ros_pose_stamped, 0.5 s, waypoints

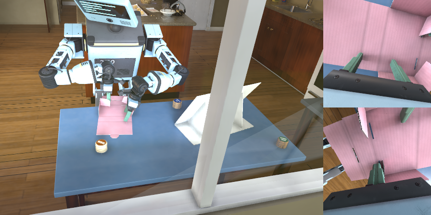R 377 -67 33, 1 1 -100, 99 -14 1, 0. L 517 16 16, -5 -34 -94, -99 15 0, 80. Base. Camera 1790 -167 882, -81 25 -53, 24 97 8
right_pose: {position: {x: 0.3766, y: -0.0671, z: 0.0331}, orientation: {x: 0.755, y: 0.656, z: 0.005, w: 0.001}}
right_gripper: {position: 0.0000}
left_pose: {position: {x: 0.5170, y: 0.0164, z: 0.0163}, orientation: {x: 0.640, y: -0.748, z: 0.116, w: 0.134}}
left_gripper: {position: 0.0799}
base: {forward: 0.0000, left: 0.0000, turn_left: 0.000}

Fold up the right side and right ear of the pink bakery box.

right_pose: {position: {x: 0.3914, y: -0.0704, z: 0.0322}, orientation: {x: 0.755, y: 0.656, z: 0.005, w: 0.000}}
right_gripper: {position: 0.0001}
left_pose: {position: {x: 0.5157, y: 0.0159, z: 0.0093}, orientation: {x: 0.639, y: -0.749, z: 0.113, w: 0.135}}
left_gripper: {position: 0.0800}
